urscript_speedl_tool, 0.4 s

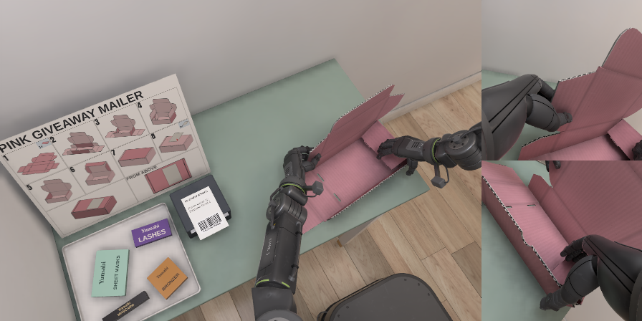R 405 909 402, 1 100 -1, -80 1 60, 72, tips 12 -3 104, 17 81 105, 4 82 106, -10 89 102, -23 82 89. L 183 846 402, 75 44 49, 51 9 -86, 0, tips 13 -32 104, 17 -43 105, 4 -42 105, -11 -39 101, -24 -40 92. Base. Camera 1738, 0 91 41, 100 0 0

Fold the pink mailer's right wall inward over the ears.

speedl(in_tool([-0.001, 0.004, 0.001, 0.00, 0.00, 0.00]), a=5) # right
rq_move(26) # right
set_thumb([0.000, 0.000, 0.000]) # right
set_index([0.000, 0.000, 0.000]) # right
set_middle([0.000, 0.000, 0.000]) # right
set_ring([-0.003, 0.001, 0.000]) # right
set_little([0.000, 0.000, 0.000]) # right
speedl(in_tool([0.000, 0.000, 0.000, 0.00, 0.00, 0.00]), a=5) # left
rq_move(255) # left
set_thumb([0.000, 0.000, 0.000]) # left
set_index([0.000, 0.000, 0.000]) # left
set_middle([0.000, 0.000, 0.000]) # left
set_ring([0.000, 0.000, 0.000]) # left
set_little([0.000, 0.000, 0.000]) # left
set_base([0.000, 0.000, 0.000])
